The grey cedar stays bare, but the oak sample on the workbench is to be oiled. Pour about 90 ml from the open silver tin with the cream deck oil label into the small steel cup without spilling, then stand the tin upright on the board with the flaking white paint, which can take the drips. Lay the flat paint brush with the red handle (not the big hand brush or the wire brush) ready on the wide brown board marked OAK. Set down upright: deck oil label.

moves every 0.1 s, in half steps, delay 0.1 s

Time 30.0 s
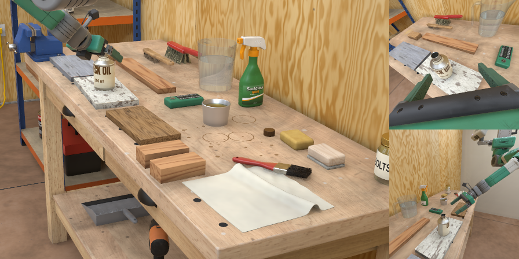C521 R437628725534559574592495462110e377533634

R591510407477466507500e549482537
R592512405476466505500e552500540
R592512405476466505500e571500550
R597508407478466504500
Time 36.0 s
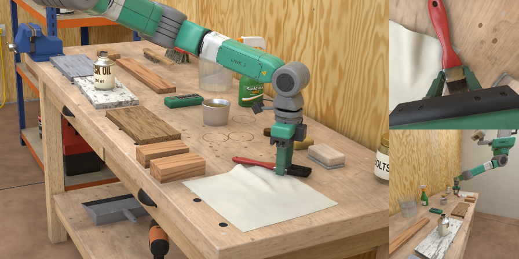C521 R559662603500600501541499591045e482581638

R493408503e494454524
R466410524500506500500e468452540
R434432547501510502500e434462551
R402464568499514503500e401476555
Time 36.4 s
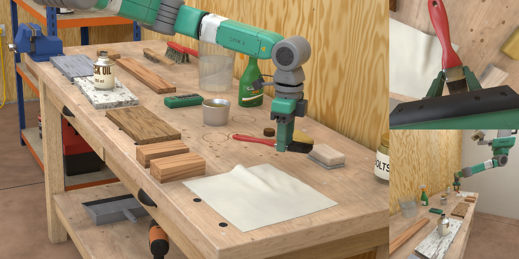C521 R556645606501600501543498590045e476573645

R388484577499518503500e381482552
R385500585499518503500e374484544
R387502586501518502500e372484536
R387502586501518502500e373480525
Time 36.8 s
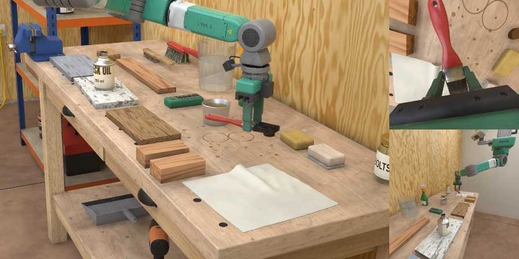C521 R534642622501600501553499585045e451570654

R387500584501518502500e371476515
R386500582499518503500e372472507
R388500577498518501500e377472498
R391498574500518500500
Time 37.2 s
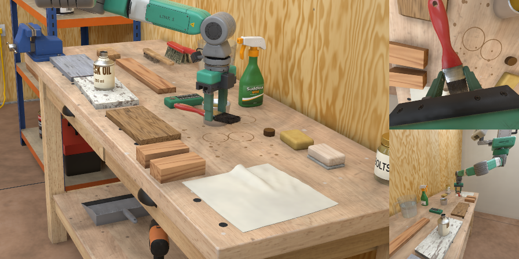C521 R511642638500600501564499577045e425565656

R392496576501518502500
R390498581501518502500
R387502584500518500500e398468469
R387508584500518500500
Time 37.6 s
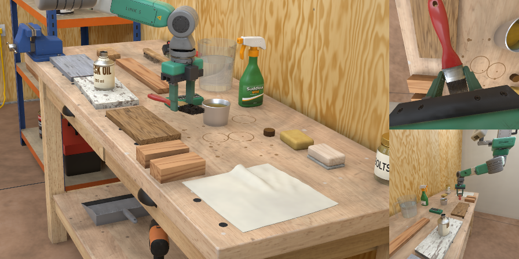C521 R492641652500600501572499569045e408561653

R394516581501516502500
R427542556501510502500
R462566530502506499500
R493568509
